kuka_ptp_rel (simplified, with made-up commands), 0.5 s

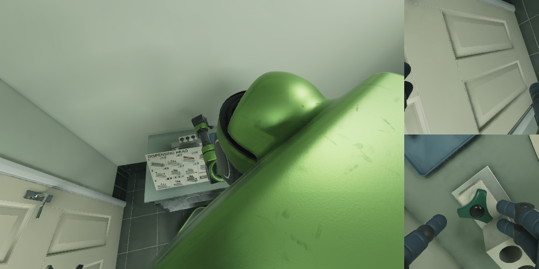R joints 37 9 82 -24 -58 -140, 457 -551 142, 0 -1 -100, -35 94 -1, 55, tips 0 -37 145, 12 35 146, -12 35 146. L joints 36 -13 114 2 -96 -20, 427 422 208, 68 18 -71, -68 -18 -71, 126, tips 0 75 145, 12 -74 147, -12 -74 147. Torso joints 838. Base. Head -52 55. Camera 77 -58 1014, 35 -45 -82, -79 -61 0

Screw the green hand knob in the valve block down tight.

R: PTP_REL {A1 0.42, A2 0.19, A3 -3.04, A4 1.69, A5 3.77, A6 -3.26}
R: GRIP(55.3)
